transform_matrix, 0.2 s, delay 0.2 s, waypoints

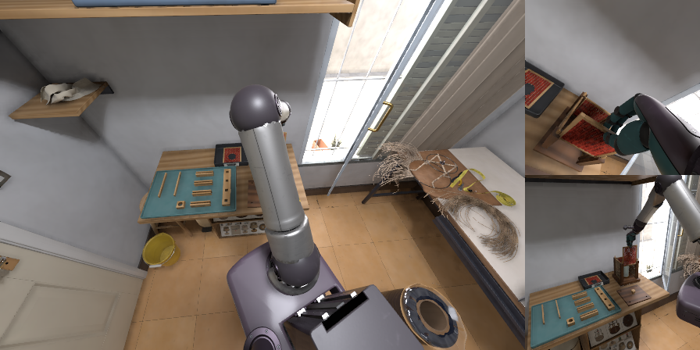R 624 -270 336, 5 -4 -100, 88 -48 6, 1, tips 16 38 124, 24 54 126, 7 55 125, -10 43 56, -22 42 51. Camera 10 118 912, 54 -28 -79, -46 -89 0
matrix: 0.482 0.875 0.046 0.624 0.876 -0.480 -0.043 -0.270 -0.016 0.061 -0.998 0.336; gripper: 0.001; thumb: 0.016 0.038 0.124; index: 0.024 0.054 0.126; middle: 0.007 0.055 0.125; ring: -0.010 0.043 0.056; little: -0.022 0.042 0.051

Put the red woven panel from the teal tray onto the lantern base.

matrix: 0.494 0.868 0.044 0.624 0.869 -0.493 -0.039 -0.271 -0.012 0.057 -0.998 0.327; gripper: 0.000; thumb: 0.019 0.055 0.118; index: 0.022 0.044 0.122; middle: 0.005 0.047 0.121; little: -0.021 0.041 0.051
